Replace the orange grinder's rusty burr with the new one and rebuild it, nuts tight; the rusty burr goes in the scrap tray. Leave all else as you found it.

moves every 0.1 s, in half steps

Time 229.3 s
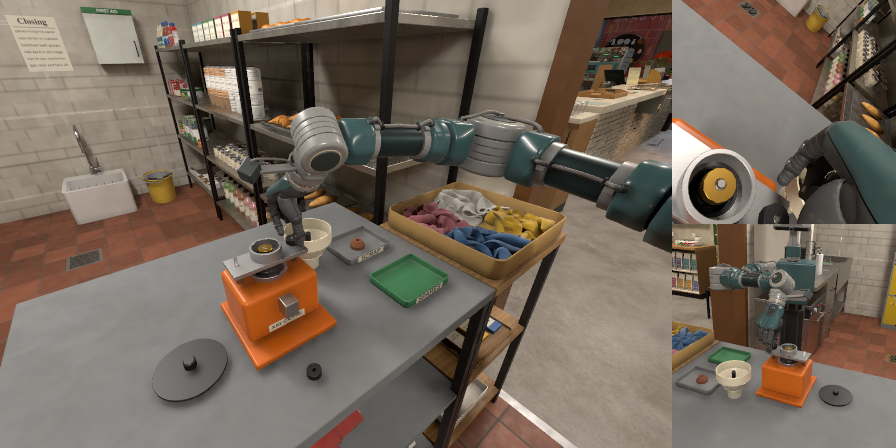C528 R474574375501600500438501579027t509515625i515570625m506544574r490540566l479539559e567534385

R525500445t510512499
R543498473t503504500
R542496510t499500500
R540500525i499500500
R545502527i499495499
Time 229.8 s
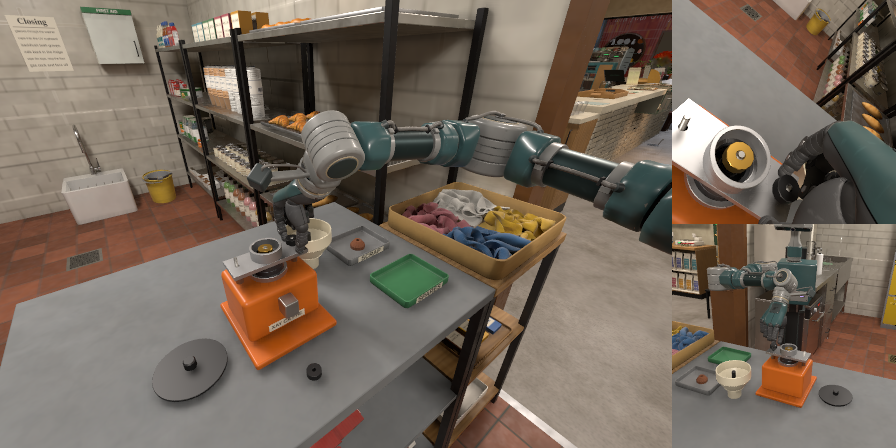C528 R480574371500600500438500579022t516524624i516578626m506544574r490540566l479539559e572535389

R534500512t499499500i499490499
Ri499492499
Ri499498500
Ri500501500
R500500497
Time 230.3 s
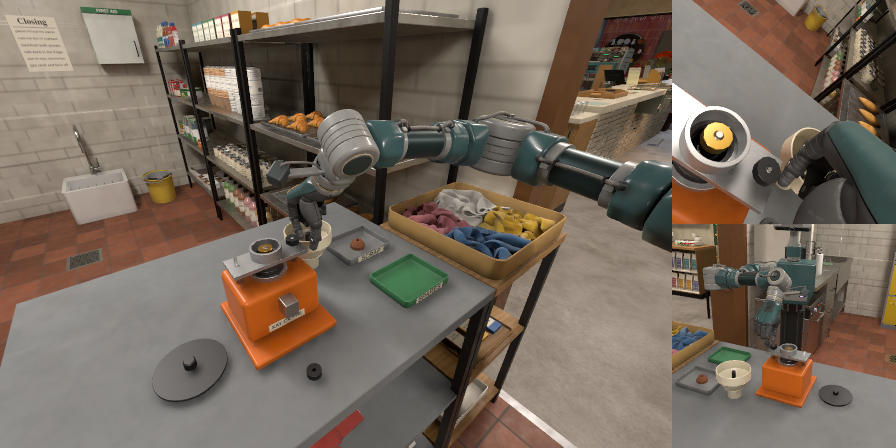C528 R485575373500600500439500579018t515523624i515569625m506544574r490540566l479539559e575535390

hold
R490498512e499494499
R467498540e487494493
R457498539
R462502503
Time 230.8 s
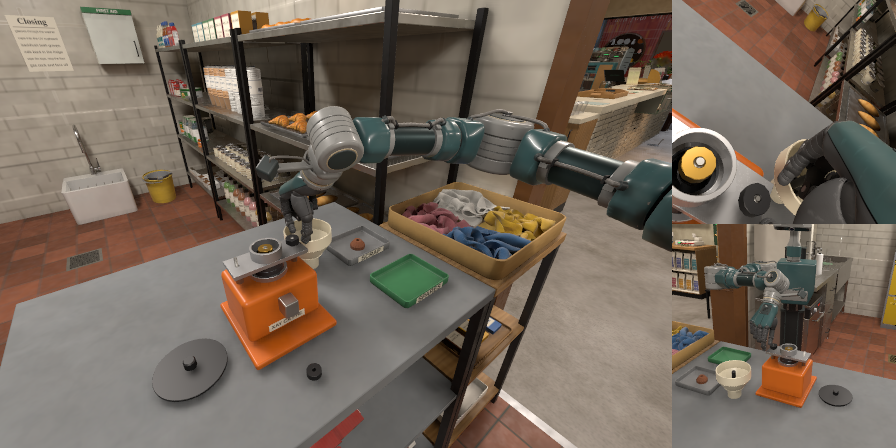C528 R479575379501600500439501579019t515523624i515570625m506544574r490540566l479539559e573534389

R465500475
R461498468t504502500
R475498460t509505500
R508500442t512511500
R538500456t507509500
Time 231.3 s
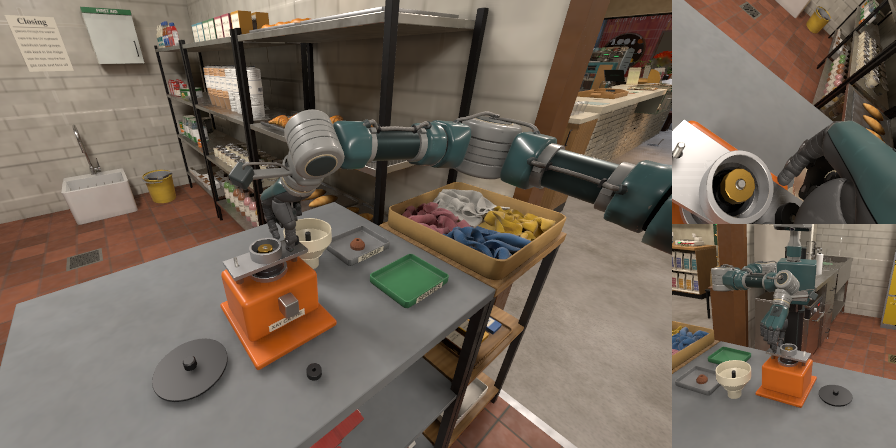C528 R474575370501600500438500579020t515522624i515570625m506544574r490540566l479539559e566534385

R544498491t501502500
R541496519t498499500e535494522
R543500525
R529500533i498491499
R490500548i499490499
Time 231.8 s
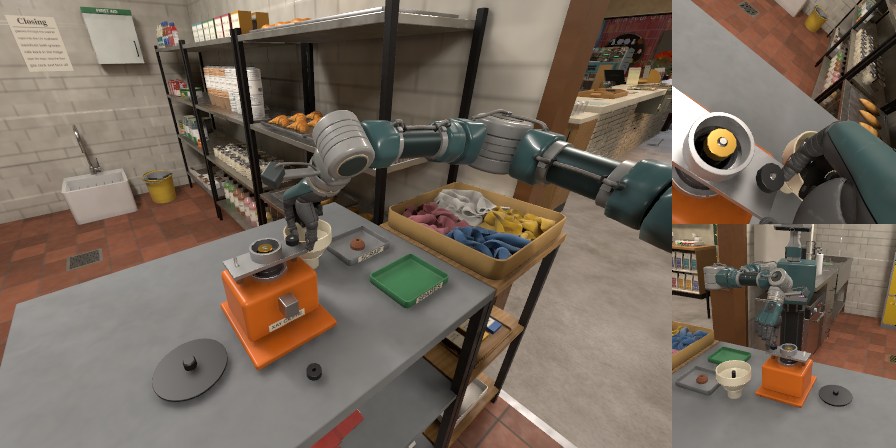C528 R484575374500600500439500579020t516523624i515572626m506544574r490540566l479539559e575534390

R458500540i500497499
R456502503
R464500474i500501500
R464496468
R477498458t510504501
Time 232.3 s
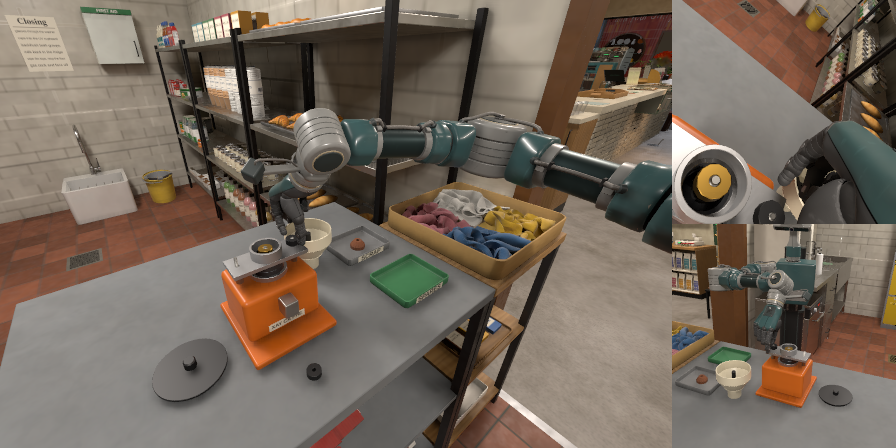C528 R475575376501600500439501579027t506515624i515570625m506544574r490540566l479539559e568535386

R508500442t513510500e492494494
R536500454t507509499
R543496493t500502499
R539498521t498499500
R543500528
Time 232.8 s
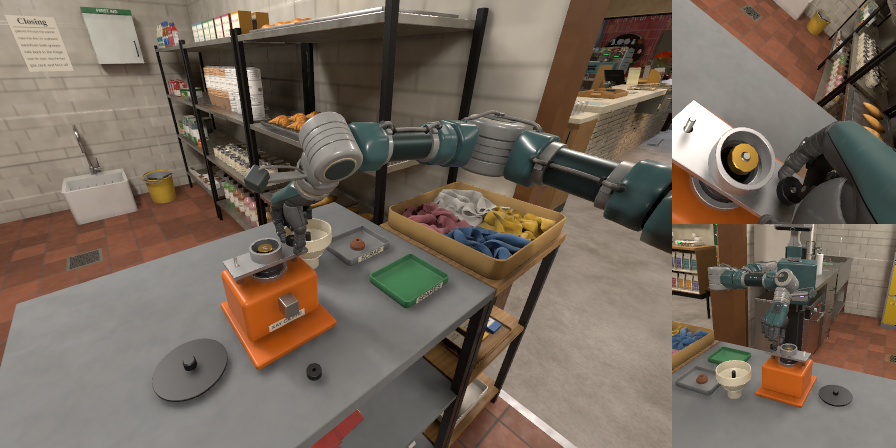C528 R479575369500600500438500579021t517524624i516577626m506544574r490540566l479539559e570534388

R528500521500492497500t498499500i498492499
R486500508499476499500i500490499
R460500502500464500500t499500500i500496500
R472500499500460500500i500499500
R493500498500470500500e517500509
